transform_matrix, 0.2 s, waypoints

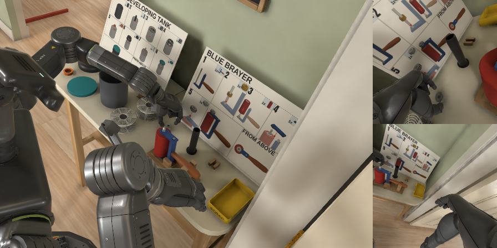R 327 -252 309, 0 0 -100, 100 0 0, 96, tips 15 -12 123, 21 106 124, 4 106 125, -13 107 122, -28 104 102. L 562 181 30, 0 0 -100, -99 16 0, 23, tips 15 -21 125, 15 -73 126, 6 -44 74, -10 -40 66, -22 -39 60. Base. Camera 141 -525 887, 40 57 -72, 89 -44 15
right matrix: 0.001 1.000 0.002 0.327 1.000 -0.001 0.002 -0.252 0.002 0.002 -1.000 0.309; gripper: 0.096; thumb: 0.015 -0.012 0.123; index: 0.021 0.106 0.124; middle: 0.004 0.106 0.125; ring: -0.013 0.107 0.122; little: -0.028 0.104 0.102
left matrix: -0.157 -0.988 0.001 0.562 -0.988 0.157 0.001 0.181 -0.001 -0.001 -1.000 0.030; gripper: 0.023; thumb: 0.015 -0.021 0.125; index: 0.015 -0.073 0.126; middle: 0.006 -0.044 0.074; ring: -0.010 -0.040 0.066; little: -0.022 -0.039 0.060
base: 0.000 0.000 0.000

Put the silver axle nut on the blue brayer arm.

right matrix: 0.001 1.000 0.002 0.327 1.000 -0.001 0.004 -0.252 0.004 0.002 -1.000 0.309
left matrix: -0.157 -0.988 0.002 0.560 -0.988 0.157 0.001 0.182 -0.001 -0.001 -1.000 0.017; gripper: 0.022; thumb: 0.015 -0.023 0.125; index: 0.015 -0.071 0.126; middle: 0.006 -0.044 0.075; little: -0.021 -0.039 0.060
